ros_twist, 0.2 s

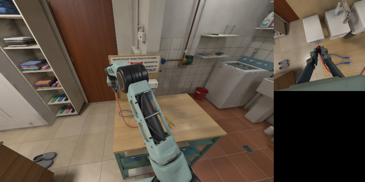R 735 209 247, 44 0 -90, 0 -100 0, 13. Base. Head -9 35. Camera 6 122 743, 81 -12 -58, -15 -99 0

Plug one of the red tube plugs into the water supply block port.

twist: {linear: {x: 0.014, y: 0.001, z: 0.000}, angular: {x: 0.00, y: 0.00, z: 0.00}}
gripper: {position: 0.000}
cmd_vel: {linear: {x: 0.000, y: 0.000}, angular: {z: 0.00}}
head: {pan: 0.00, tilt: 0.00}
